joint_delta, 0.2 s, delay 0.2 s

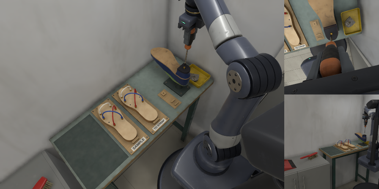R joints 29 12 60 0 108 -28, 387 -181 347, 0 1 -100, -1 -100 -1, 29. Torso joints 427. Base. Camera 56 363 884, 43 -35 -83, -70 -71 -7

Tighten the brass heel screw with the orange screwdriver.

R503496517500487497471
